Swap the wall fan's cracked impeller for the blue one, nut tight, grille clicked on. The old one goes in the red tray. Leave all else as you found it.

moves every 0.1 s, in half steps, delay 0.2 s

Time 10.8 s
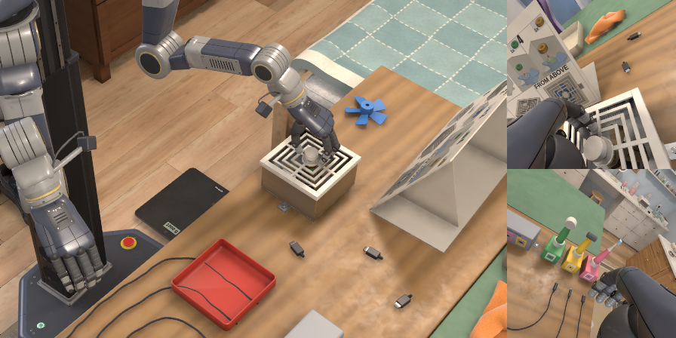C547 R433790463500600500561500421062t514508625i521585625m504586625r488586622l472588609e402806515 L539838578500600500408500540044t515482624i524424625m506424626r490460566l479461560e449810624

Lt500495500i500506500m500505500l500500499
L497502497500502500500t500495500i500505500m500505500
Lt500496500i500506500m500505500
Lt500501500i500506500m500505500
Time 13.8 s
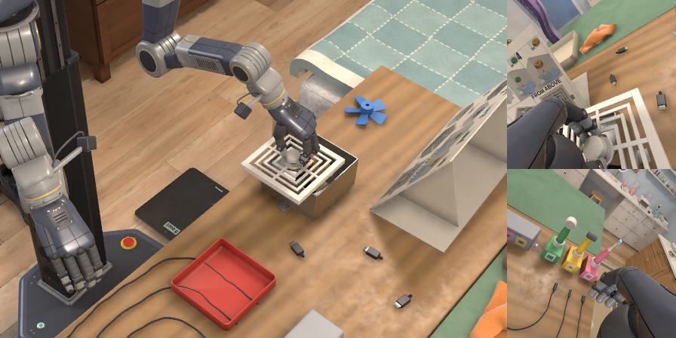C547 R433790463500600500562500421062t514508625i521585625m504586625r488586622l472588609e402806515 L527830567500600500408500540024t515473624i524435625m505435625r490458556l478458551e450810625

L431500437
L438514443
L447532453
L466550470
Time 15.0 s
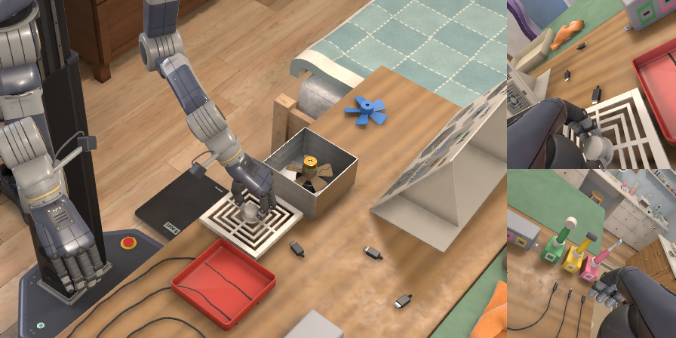C547 R433790463500600500562500421062t514508625i521585625m504586625r488586622l472588609e402806515 L507854549500600500408500540023t515473624i524435625m505435625r490458556l478458551e449809628

Li497516494m500513495r500499500
hold
hold
L495510497
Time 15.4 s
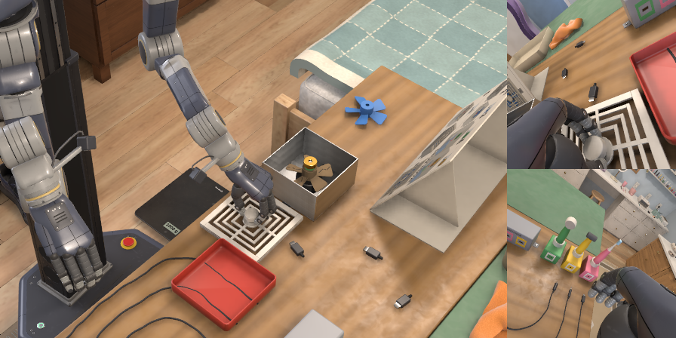C547 R433790463500600500561500421062t514508625i521585625m504586625r488586622l472588609e402806515 L507857549500600499408501540023t515473624i524435625m506435625r490457556l478458550e449809629

L495512497
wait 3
L496510499t501485496i498508498m500506498
L496506499t500499500i500500501m500501500
L496504499t500501500i500498500m500499500
L495498497502502501500t500502500i500498500m500497500
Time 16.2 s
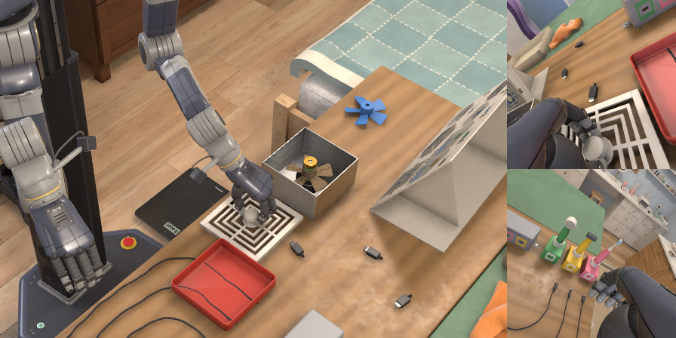C547 R433790463500600500562500421062t514508625i521585625m504586625r488586622l472588609e402806515 L507857549500600499408501540024t515474624i524435625m505435625r490457556l478458550e449809628

L496468499502516501500t500503500i500496500m500496500
L498436499500534500500t500507500i500492500m500492500r500501502l500501501
L507424508500552500500t500507500i500492500m500492501r500500504l501502505
L515424516501566502500r500501504l500501504
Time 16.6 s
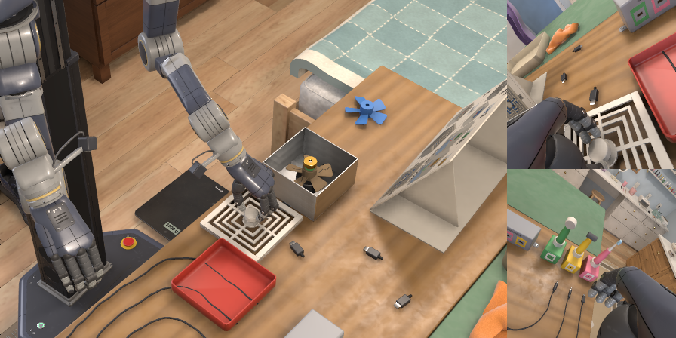C547 R433790463500600500562500421062t514508625i521585625m504586625r488586622l472588609e402806515 L507852549500600500412500547032t515477624i524431626m505431625r490457556l478458551e449809629

L526442524501574502500m501497500r500503504l501502504
L534468530500576500500r500502504l501501504
L540484536499574498500r500501505l501501504
L548492542500580500500
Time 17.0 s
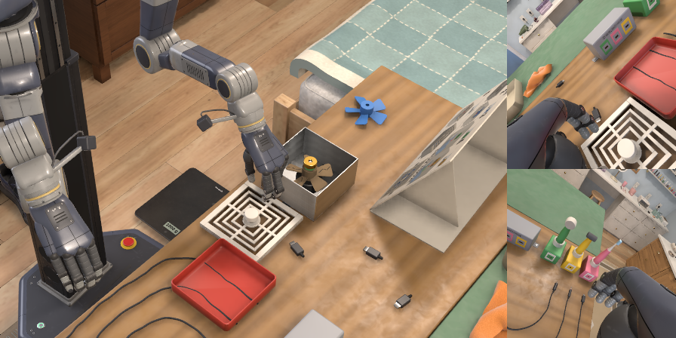C547 R433789463500600500561500421062t514508625i521585625m504586625r488586622l472588609e402806515 L512837554499600501446499584045t515483624i524424626m506424625r490460561l478461556e448809628

L553498547500590500500
L559500552498598501500l500500501
L562500557500602500500
L554500551500594500500
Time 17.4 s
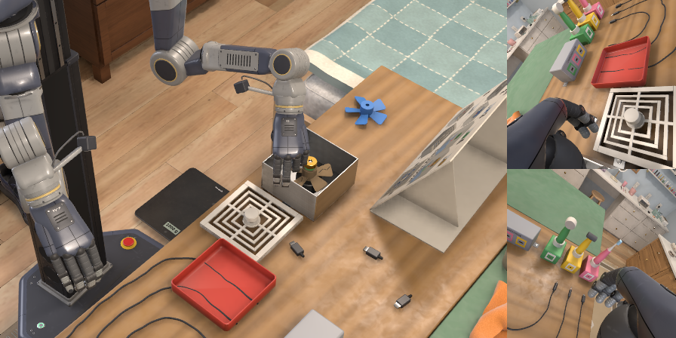C547 R433790463500600500562500421062t514508625i521585625m504586625r488586622l472588609e402806515 L523836564500600500506500600045t515484624i524424626m506423625r490460566l479461559e458809618

L538502539501578502500
L530502531502568499500
L523504522501566498500e589456528
L515508514502568499500e589452549
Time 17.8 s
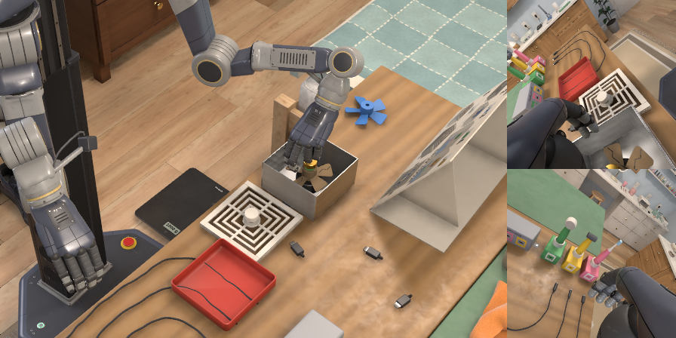C547 R434790463500600500562500421062t514508625i521585625m504586625r488586622l472588609e401806515 L535836574499600499566501575045t515484624i524424626m506423625r490460566l479461560e481803611

L511514516502568499500e585448548
L507516510502570499500e576444532
L504520505502578499500e566442512
L499524502500566500500e548454500
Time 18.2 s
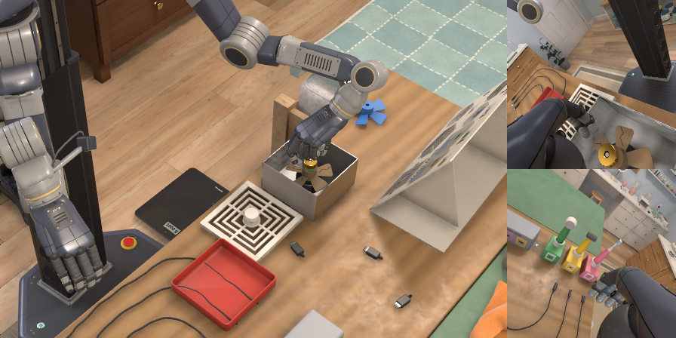C547 R433790463500600500561500421062t514508625i521585625m504586625r488586622l472588609e401806515 L539838578500600500595500532045t515484624i524424626m506423625r490460566l479461560e497794617

L496528501500534500500
L496524499
L496512499
hold
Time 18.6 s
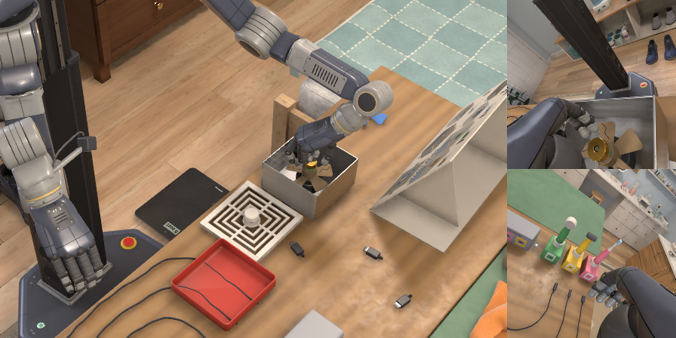C547 R433790463500600500562500421062t514508625i521585625m504586625r488586622l472588609e401806515 L540844578500600500600500494045t515484624i524424626m506423625r490460566l479461560e506786616

hold
hold
Lt500495500i500506500m500505500
hold
Lt500495500i500506500m500505500
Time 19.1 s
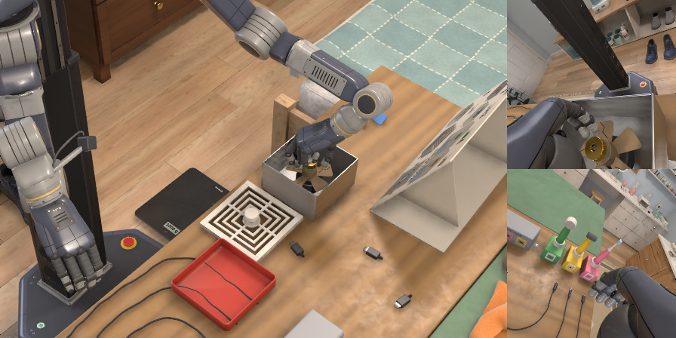C547 R433790463500600500562500421062t514508625i521585625m504586625r488586622l472588609e401806515 L540844578500600500600500494045t515483624i524424626m506423625r490460566l479461560e506786616

L496500499500498500500t500496500i500506500m500505500
Lt500496500i500506500m500505500
Lt500496500i500506500m500505500
L496500499500498500500t500495500i500501500m500505500
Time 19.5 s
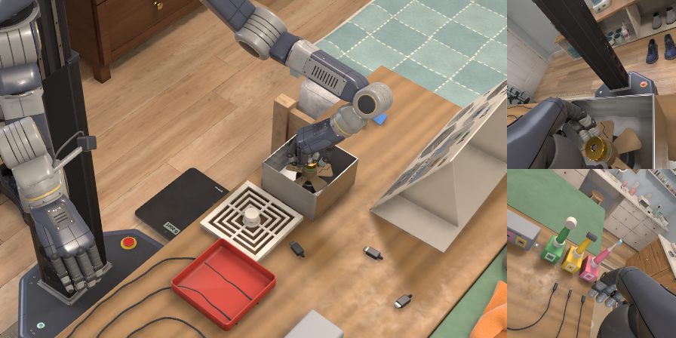C547 R433790463500600500562500421062t514508625i521585625m504586625r488586622l472588609e401806515 L540844578500600500600500495031t515477624i524433626m506431625r490460566l479461560e506787616

Lt500495500m500505500
Lt500499500i499504499m500501500
L496500501499494498500t501491498i499509498m500504498r500500499l500500499
L496500501499472498500t501485496i498511497m499507497r500500497l501500497
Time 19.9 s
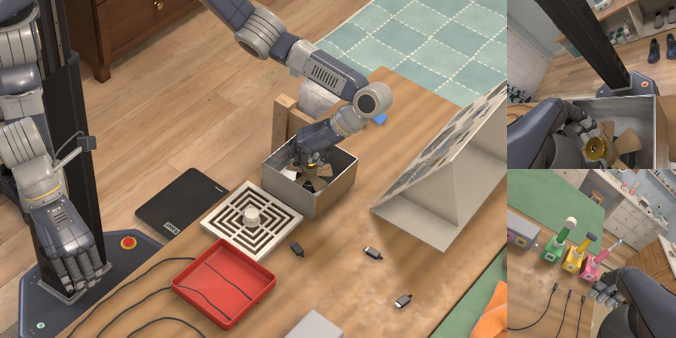C547 R433790463500600500561500421062t514508625i521585625m504586625r488586622l472588609e401806515 L539844578500600500600500496025t515474625i524434626m506434626r490460566l479461560e506787616

L498500499500448500500
L498500499500422500500t502484495i498510497m500508497r500500497l501499497
L498500499500402500500t503485496r500500497l501500497
L496500499500394500500i498511497l500500498
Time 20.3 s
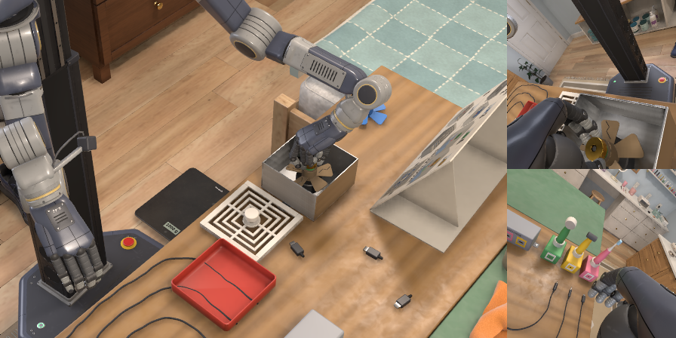C547 R433790463500600500562500421062t514508625i521585625m504586625r488586622l472588609e401806515 L540844578500600500597500525022t514472624i524436626m506435625r490460563l479461557e503789619

L496500499502394499500r500500497l500500498
L498500499502394499500t503483495i498512497m499508497l500500498
L498500499500394500500t504480494m499509496r500499497l500499498
L498500499500392500500t504478493i498513496m499510496
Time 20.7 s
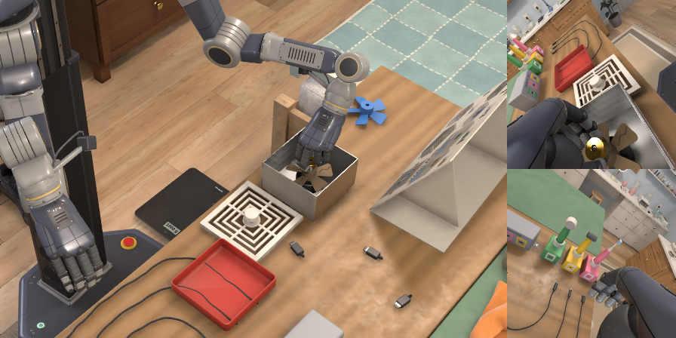C547 R433790463500600500561500421062t514508625i521585625m504586625r488586622l472588609e401806515 L539844578500600500549500587022t514473624i524436626m507436625r490460560l479461554e487801626

L498502499502392499500l500499499
L496502499502394499500i497514495r499499499l500499499
L496502499502396499500
L498502499500402500500
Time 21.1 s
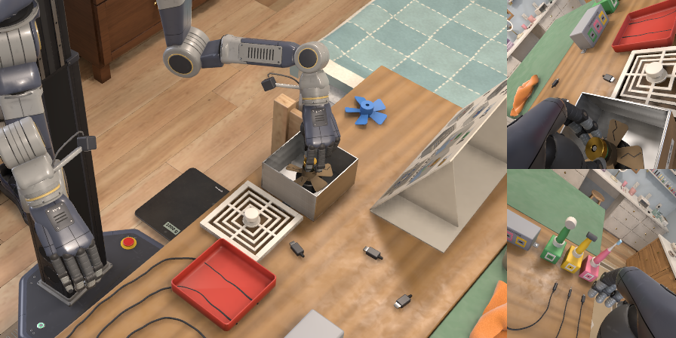C547 R433790463500600500561500421062t514508625i521585625m504586625r488586622l472588609e401806515 L539844578500600500470500595021t515472624i525436626m505436625r490459557l479460552e464809625

L498502499500408500500r500499499l500499499
L495502497502410501500
L495502497502412501500
L495502497502414501500
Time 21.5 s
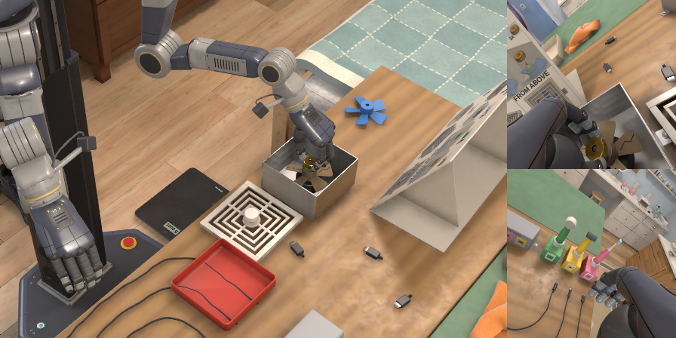C547 R433790463500600500561500421062t514508625i521585625m504586625r488586622l472588609e401806515 L539844579500600499414500550021t515472624i524436626m505436625r490458556l478458551e449809625

L497502497502410501500
L498504499502406501500
L498504499501402502500
L498504499501396502500e591488469
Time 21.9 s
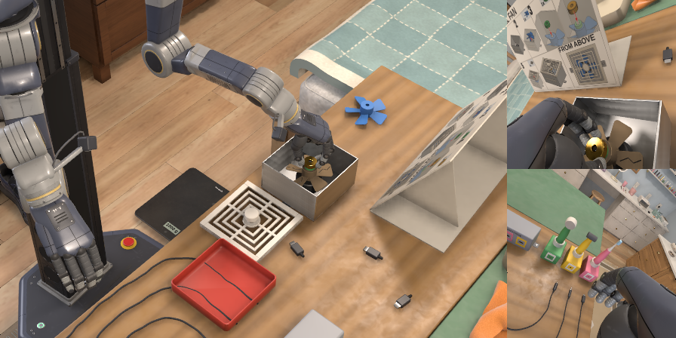C547 R433790463500600500562500421062t514508625i521585625m504586625r488586622l472588609e402806515 L539844579500600500401500485021t515472624i524436626m505436625r490458556l478458551e453810625

L498504499501394502500
L498502499501394502500
L497502497501416502500
L497502497501444502500
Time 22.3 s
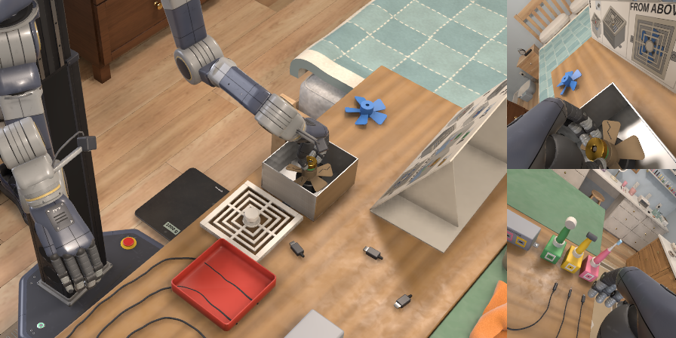C547 R433790463500600500561500421062t514508625i521585625m504586625r488586622l472588609e402806515 L540844579501600500440500420021t515473624i524437626m505437625r490458556l478458551e472807617

L496502499498460501500
L498502499498464501500
L499502498500464500500e499492467
L499502498500464500500e483492449
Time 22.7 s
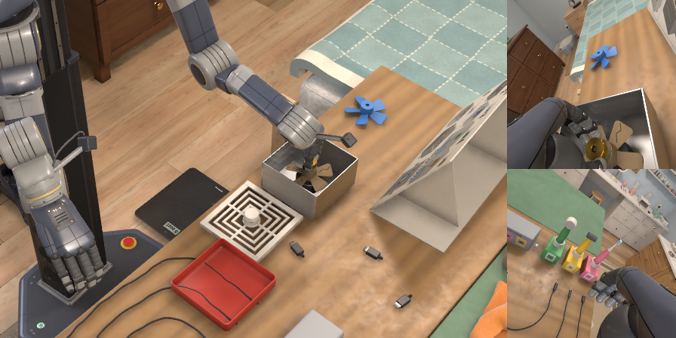C547 R433790463500600500562500421062t514508625i521585625m504586625r488586622l472588609e402806515 L539844579501600500479500402021t515473624i524437626m505437625r490458556l478458551e480802607

L498502499500458500500e485484442
L498502499500450500500e498474438
L498502499500448500500t503478493i498513496m501508497r500499500e510468443
L498502499500444500500e523462451
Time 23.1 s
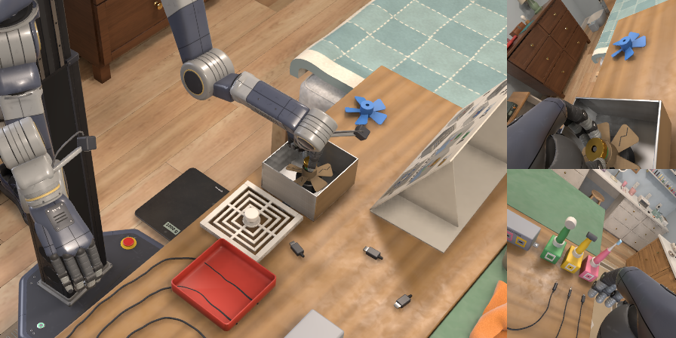C547 R433790463500600500561500421062t514508625i521585625m504586625r488586622l472588609e401806515 L539844579500600500511500401021t514473624i524437626m505437625r490458556l478458551e477800595

L498502501500426500500e542448450
L498502499500410500500e559440458
L497502497500436500500
L498502499498476501500
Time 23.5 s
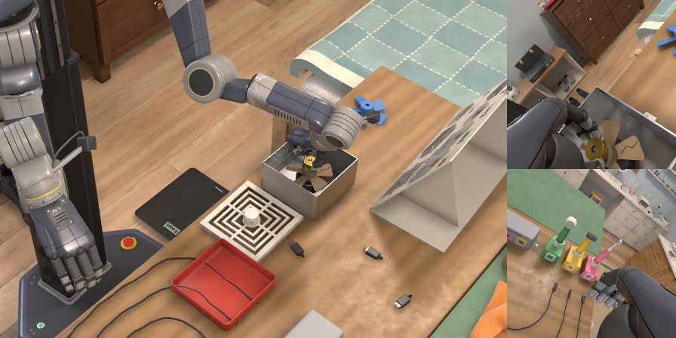C547 R433790463500600500562500421062t514508625i521585625m504586625r488586622l472588609e401806515 L539844579500600500558500418021t513473624i524437626m506436625r490457556l478458551e479791581

Lt506479494
hold
Lt505482495i498511496m499507497
Lt501493498i499504499m500503499
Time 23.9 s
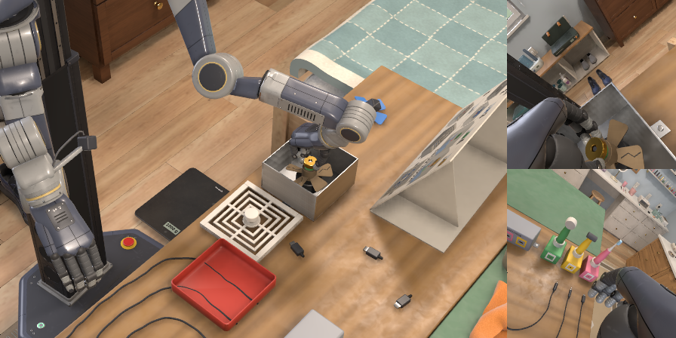C547 R433789463500600500562500421062t514508625i521585625m504586625r488586622l472588609e402806515 L539844578500600500573500432021t514472624i524437626m506436625r490457556l478458551e483786578

Lt499500500i500499500m500499500
L498502499500502500500t499502500i500498500m501498500
L498500499500504500500t499503500i500497500m500497500
L496500499500524500500t500504500i500497500m500496500
L496500499499552498500t501506500i499491499m500492500r500500503l500501501
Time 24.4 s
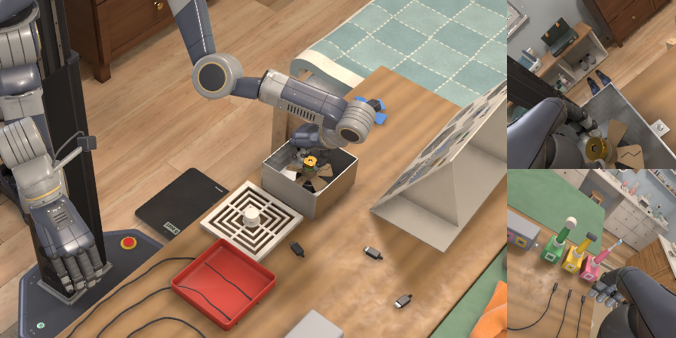C547 R433790463500600500561500421062t514508625i521585625m504586625r488586622l472588609e402806515 L539844578499600500572500431026t513474624i525434626m507434625r490457556l478458551e483786578

L496502499501578498500t501504500i499493499r500501504l501502505e463536523
L496500499502596499500t501502500m500497500r500504505l500502504
L498500499500606500500r500502505l500500504
L498502499500608500500t501500500i500501500r500500504l501501504
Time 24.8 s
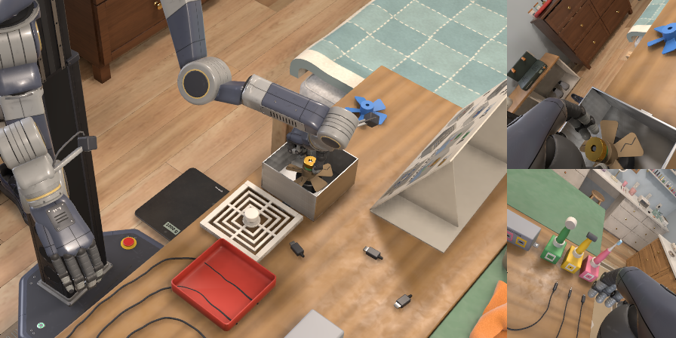C547 R433790463500600500562500421062t514508625i521585625m504586625r488586622l472588609e401806515 L539844578500600500534500406039t514480624i524426625m507426625r490458559l478460554e476791580

L498502499500608500500r500499503l501501504
L498502499500606500500r500500502
L498500499500606500500r500500502
L495500497500608500500
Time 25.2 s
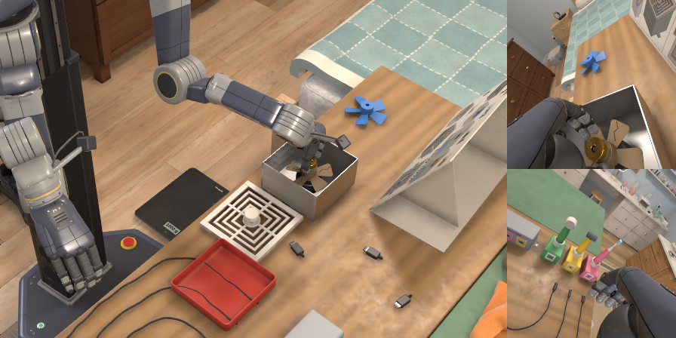C547 R433790463500600500562500421062t514508625i521585625m504586625r488586622l472588609e401806515 L540844579500600499454499411039t515480624i524427625m506427625r490459564l479461559e463803594

L495502497499608498500r500500501
L498502499499604498500
L498500499499598498500
L498500501499590498500
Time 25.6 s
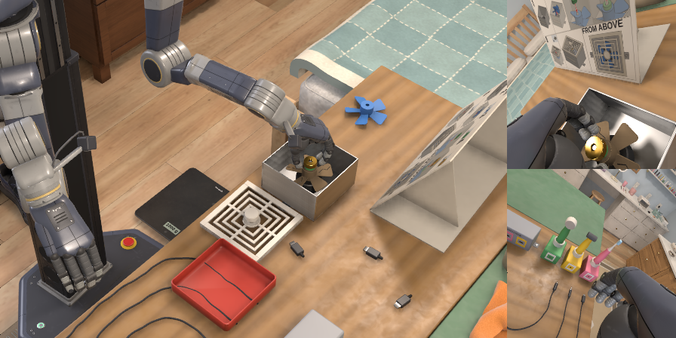C547 R433790463500600500562500421062t514508625i521585625m504586625r488586622l472588609e401806515 L539844578499600500404499473038t515480624i524427625m506427625r490459566l479461559e453809616

L500502500500584500500
L500502500498582501500
L498500499498582501500
L498500499500584500500
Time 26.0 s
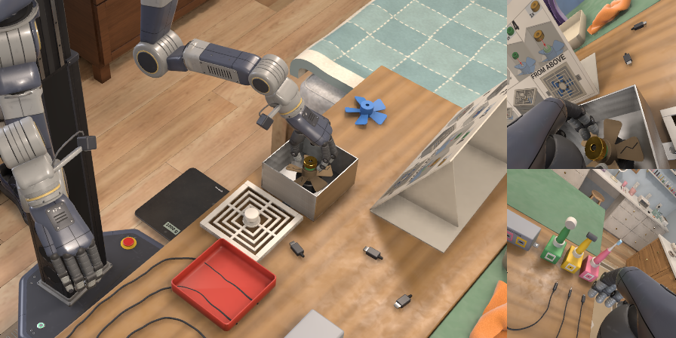C547 R433790463500600500562500421062t514508625i521585625m504586625r488586622l472588609e401806515 L539844578499600501409499540038t515480624i524427625m506427625r490459566l479461559e448809625

L498502499500588500500
L498502499498594501500
L498500499498600501500
L497500497499606498500e612474436
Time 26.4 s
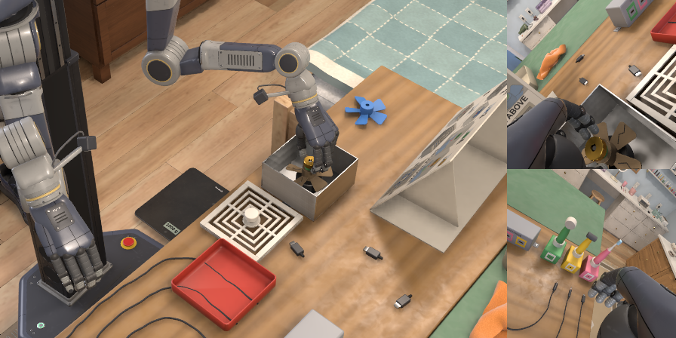C547 R433790463500600500562500421062t514508625i521585625m504586625r488586622l472588609e401806515 L539844579499600501452499588038t515480624i524427625m506427625r490459566l479461559e453809618

L497500497500608500500
L495498497500608500500
L496498501502608499500
L496500501502596501500
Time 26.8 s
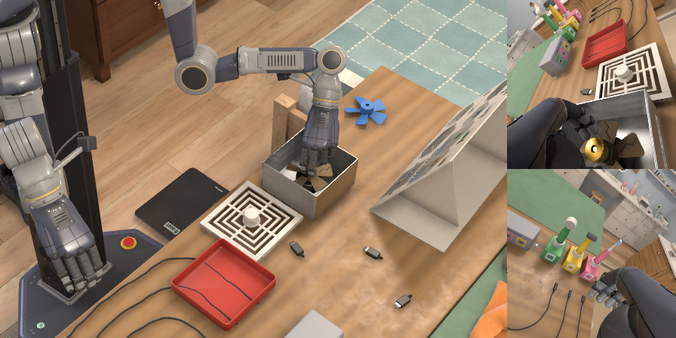C547 R433790463500600500562500421062t514508625i521585625m504586625r488586622l472588609e402806515 L539844578500600499530501596038t515480624i524427625m506427625r490459566l479461559e471805606

L496500501502572501500
L496500499500554500500
L497498497499548498500e555474532
L497498497502548499500e562474555
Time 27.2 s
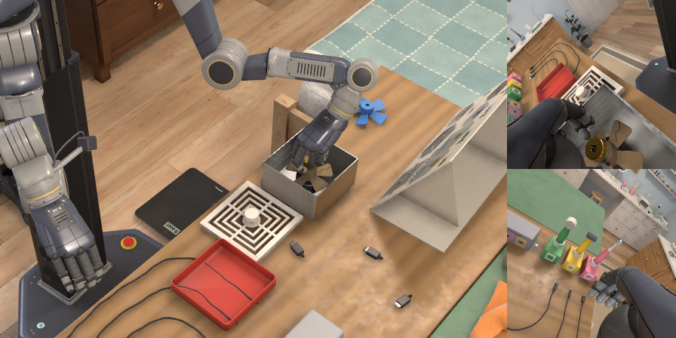C547 R433790463500600500562500421062t514508625i521585625m504586625r488586622l472588609e402806515 L539844578500600500581500558038t515480624i524427625m506427625r490459566l479461559e487798603

L496502501502554499500e564468556
L496502501500560500500e563460544
L496502501500562500500e560454533
L496500501500546500500
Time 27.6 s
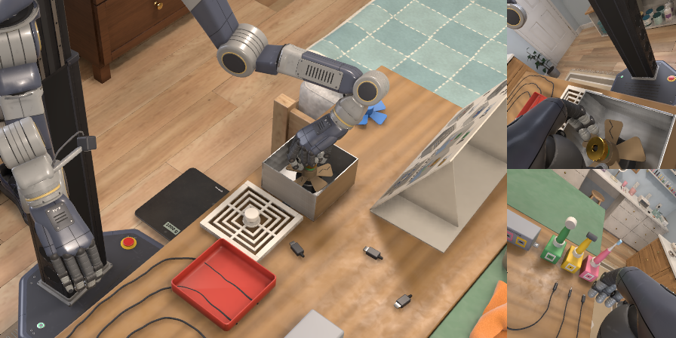C547 R433789463500600500561500421062t514508625i521585625m504586625r488586622l472588609e401806515 L540844578500600500598500521038t515480624i524427625m506427625r490459566l479461559e496794610

L496500499500520500500
hold
hold
hold
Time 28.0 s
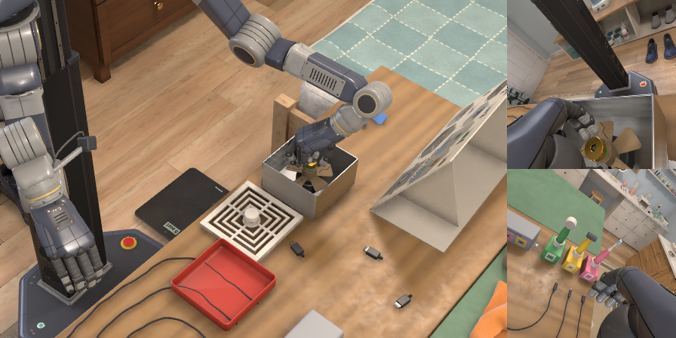C547 R433790463500600500562500421062t514508625i521585625m504586625r488586622l472588609e401806515 L540844579500600500600500494038t515480624i524427625m506427625r490459566l479461559e503789612

hold
Lt500495500i500504500m500504500
hold
Li500504500m500505500
L496500499500498500500t500496500i500504500m500504500
Li500504500m500504500
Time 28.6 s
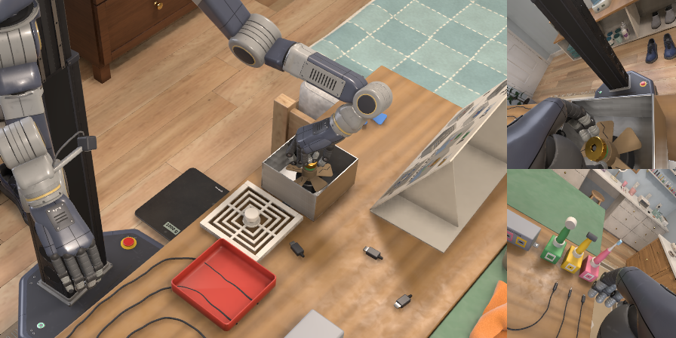C547 R433790463500600500562500421062t514508625i521585625m504586625r488586622l472588609e401806515 L540844578500600500600500494032t515476624i524430625m506430625r490459566l479461559e503789612

Lt500496500i500504500m500504500
Lt500501500i500499500m500505500
L496500499500494500500t501493498i499502499m500503499r500500499e514492519
L496500499500472500500t502484496i499506498m500505497r500500497l500500498
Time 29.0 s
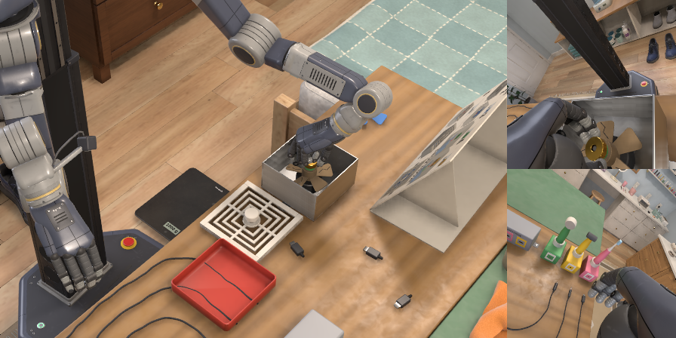C547 R433790463500600500562500421062t514508625i521585625m504586625r488586622l472588609e401806515 L540844578500600500600500495025t515474625i524434625m506434625r490459566l479461559e502789612

L498500499500446500500t502480495i499508498m499506497l501500497
L496500499500420500500t502485497i499506499m499506498r500500497
L494500500500402500500i499507499r500500497l501499497
L494500500502396499500t502484495i499508498m500508497r500500497
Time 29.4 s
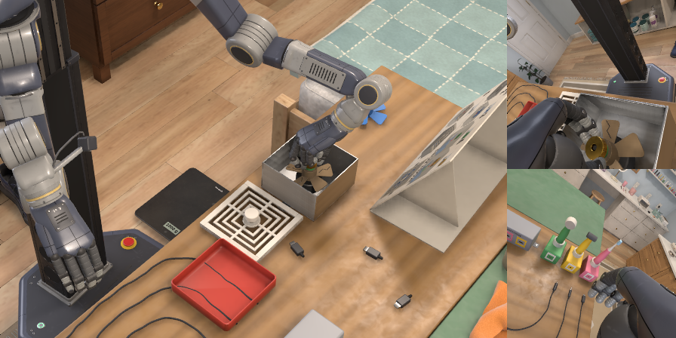C547 R433790463500600500561500421062t514508625i521585625m504586625r488586622l472588609e402806515 L540844578500600500597500525023t515472624i524434625m506434625r490460563l479461557e501791615

L496500499502394499500t502482494i499509497r500500497l500500498
L496500499500392500500t503479493i499510497m500509496r500500497l500500498
L495500497500392500500l500500498
L495500497502394499500r500499497l500499498
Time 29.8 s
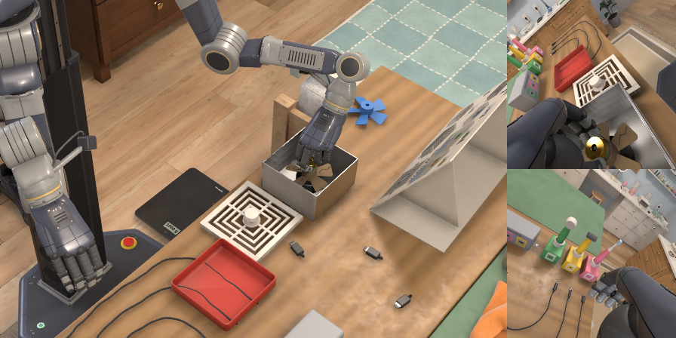C547 R433790463500600500562500421062t514508625i521585625m504586625r488586622l472588609e402806515 L540844579500600500550500587023t514472624i524435625m506435625r490460560l479460554e486802621

L495500497502394499500
L495502497501392498500
L495502497501394498500t504480494r499499499l500499499
L495502497502402499500
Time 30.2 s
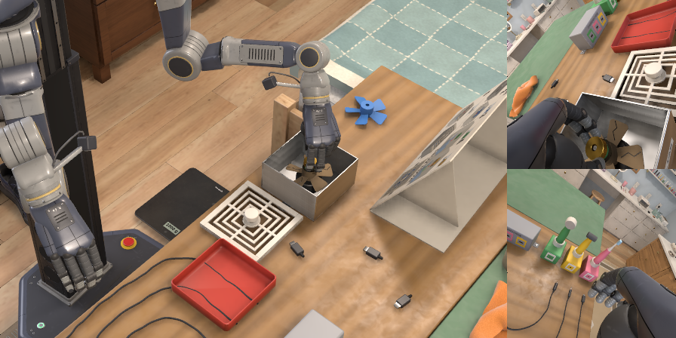C547 R433790463500600500561500421062t514508625i521585625m504586625r488586622l472588609e402806515 L540844579499600500470500595022t514472624i524435625m506435625r490459557l479460552e464809622

L497502497502412499500
L496502495502414499500
L494502495502414499500
L496502495502414499500
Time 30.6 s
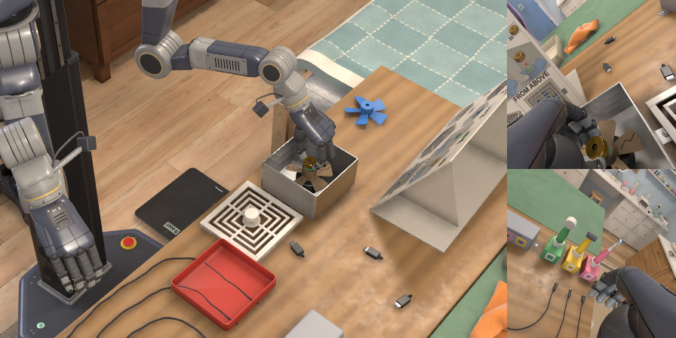C547 R433790463500600500561500421062t514508625i521585625m504586625r488586622l472588609e402806515 L539844579500600500414500552022t514472624i524434625m506435624r490458556l478459551e449810625

L496502495502412501500
L496502495501408502500
L498502494501402502500
L499504496502396501500
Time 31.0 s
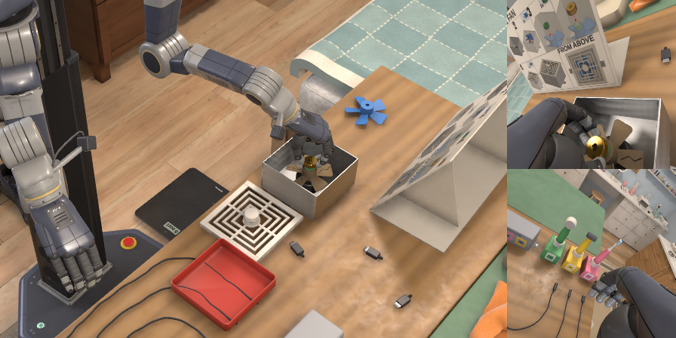C547 R433790463500600500562500421062t514508625i521585625m504586625r488586622l472588609e402806515 L539844579500600500401500487022t514471624i524434625m506435624r490458556l478459551e452810625

L499504496502394501500
L499502498501394502500
L499502498501410502500t505480494i498510497m500507498r500499499
L499502498501436502500e545478470
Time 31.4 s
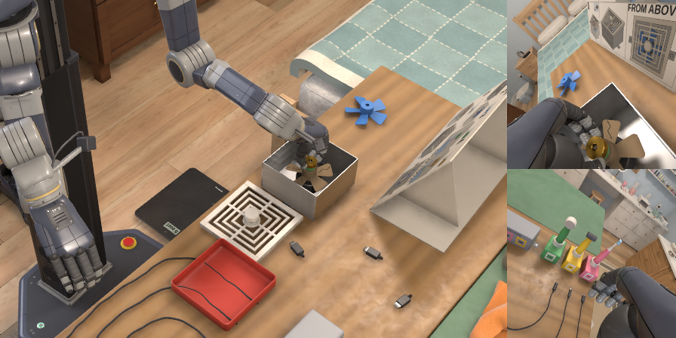C547 R433790463500600500561500421062t514508625i521585625m504586625r488586622l472588609e402806515 L539844579501600500439500421022t514472624i524435625m506436624r490458556l478459551e468808614

L499502498501452502500
L500502500499454502500
L502502499498454501500e507486460
L502502499500452500500e493482440
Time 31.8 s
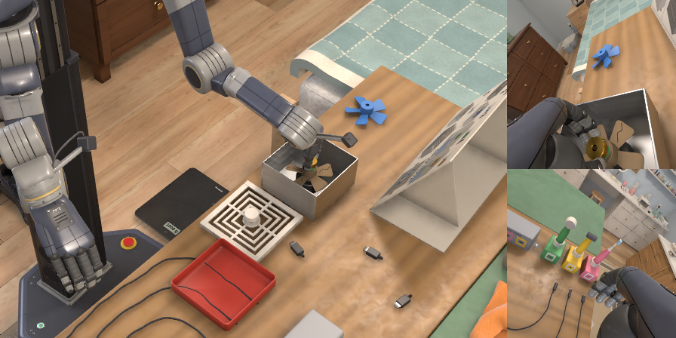C547 R433790463500600500562500421062t514508625i521585625m504586625r488586622l472588609e401806515 L539844578501600500483501402022t514472624i524435625m506436625r490457556l478459551e478802604

L499502498500448500500e500472435
L500504500500446500500t507479493e512466442
L500504500498444501500e525460449
L500502500498426501500e542448450
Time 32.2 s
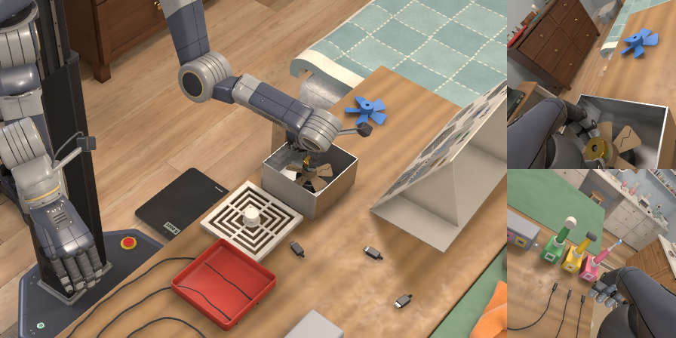C547 R433790463500600500561500421062t514508625i521585625m504586625r488586622l472588609e401806515 L539844578501600500521500402022t513472624i524435625m506436625r490457556l478459551e477798591

L498502501500410500500e560438457
L498502499501436502500
hold
L498502501498496501500
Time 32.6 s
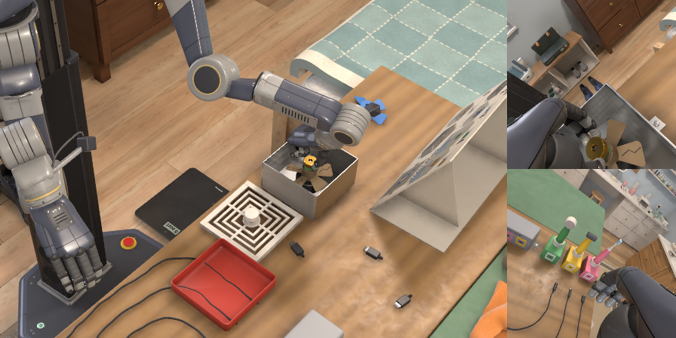C547 R433790463500600500561500421062t514508625i521585625m504586625r488586622l472588609e401806515 L539844578500600500569500428022t514472624i524435625m506436625r490457556l478459551e481787578

hold
Lt505483495i498508498m500505498
Lt502494498i499503499m500502499
L499502502t500501500i500499500m500499500
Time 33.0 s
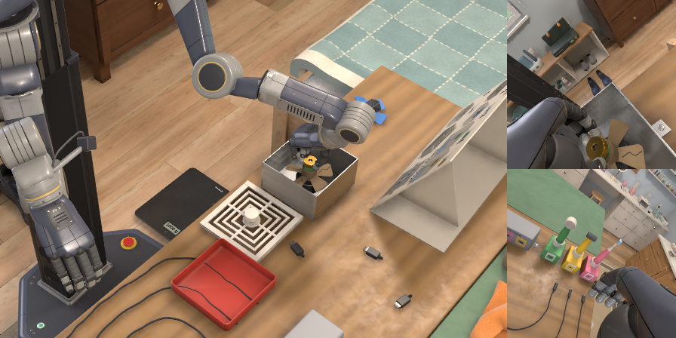C547 R433790463500600500562500421062t514508625i521585625m504586625r488586622l472588609e401806515 L539844578500600500573500431022t515472624i524435625m506436624r490457556l478459551e483785577

Lt500502500i500498500m500498500
L498500501499504498500t500502500i500497500m500497500
L498500499499526498500t501503500i500496500m500496500
L497500497500552500500t501505500i500495500m500493500r500502503l501502502
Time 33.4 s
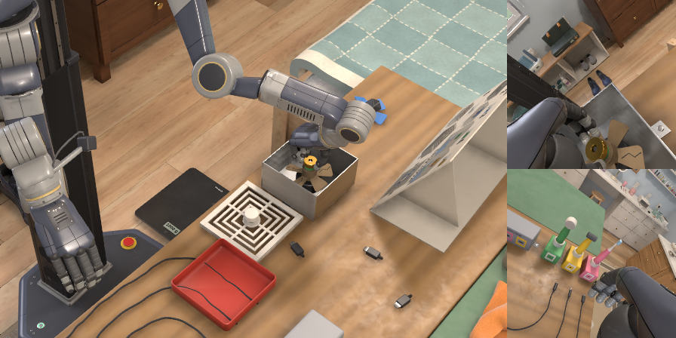C547 R433790463500600500562500421062t514508625i521585625m504586625r488586622l472588609e401806515 L539844579500600500572500431027t514475624i523433625m506434625r490457556l478459551e483785578

L495502497500578500500r500502506l500502505e467536522
L495502497500598500500i500497500r500501504l500501504
L496500499500606500500r500499505l500500506
L498500499500606500500r500500505
